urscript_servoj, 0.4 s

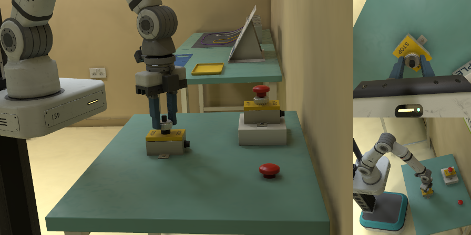R joints 7 30 117 0 33 -165, 523 -54 73, 0 0 -100, 36 93 0, 35. Torso joints 538. Camera 1097 -953 382, -50 82 -27, 86 50 -7
servoj([0.1170, 0.5251, 2.0404, 0.0016, 0.5790, -2.8868])
rq_move(174)
set_torso([0.538])

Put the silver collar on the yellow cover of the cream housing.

servoj([0.1135, 0.5375, 2.0394, 0.0019, 0.5675, -2.8823])
rq_move(255)
